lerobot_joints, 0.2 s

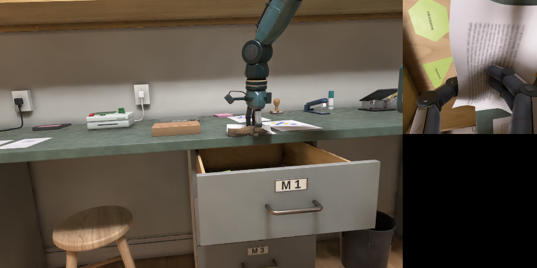R joints -32 -7 52 89 -6 33 46, 494 316 197, 11 1 -99, 99 -4 11, 24, tips 0 -9 122, 10 28 123, -10 30 123. Torso joints 653. Camera -228 532 336, 98 -8 -18, -9 -99 -5
{"j1.pos": -32.3, "j2.pos": -6.8, "j3.pos": 52.3, "j4.pos": 89.4, "j5.pos": -6.0, "j6.pos": 33.0, "j7.pos": 46.0, "grip.pos": 23, "thumb_x.pos": 0.0, "thumb_y.pos": -9.1, "thumb_z.pos": 122.1, "index_x.pos": 9.7, "index_y.pos": 28.3, "index_z.pos": 122.8, "middle_x.pos": -9.7, "middle_y.pos": 30.0, "middle_z.pos": 122.8, "t1.pos": 653.3}

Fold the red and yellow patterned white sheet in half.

{"j1.pos": -30.2, "j2.pos": -6.5, "j3.pos": 56.7, "j4.pos": 79.0, "j5.pos": 3.0, "j6.pos": 44.6, "j7.pos": 36.7, "grip.pos": 22, "thumb_x.pos": 0.0, "thumb_y.pos": -9.0, "thumb_z.pos": 122.0, "index_x.pos": 9.7, "index_y.pos": 27.5, "index_z.pos": 122.8, "middle_x.pos": -9.7, "middle_y.pos": 28.6, "middle_z.pos": 122.7, "t1.pos": 653.0}
